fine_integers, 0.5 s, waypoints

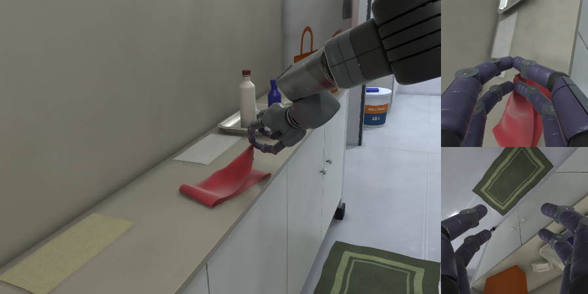R 643 -40 1124, 0 0 -100, 0 100 0, 79, tips 22 -49 176, 22 49 176, -22 49 176, -22 -49 176. L 496 491 956, 85 14 -51, -34 -59 -73, 0, tips 22 4 177, 22 -9 177, -22 -9 178, -22 9 178. Camera -434 884 1320, 89 -26 -36, -31 -95 -7
64348,-3975,112396,1,31415,-4,7932,2211,-4942,17585,2211,4910,17579,-2211,4910,17579,-2211,-4910,17581,49583,49101,95648,-21237,9663,-11057,0,2230,424,17712,2211,-891,17736,-2211,-919,17788,-2211,914,17761

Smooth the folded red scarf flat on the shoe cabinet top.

64400,-3955,112364,0,31419,-5,7991,2211,-4970,17587,2211,4964,17551,-2211,4964,17551,-2211,-4963,17552,52327,50064,94756,-21075,9843,-10673,0,2230,-1267,16859,2211,1491,16554,-2211,1667,16494,-2211,-1579,16466
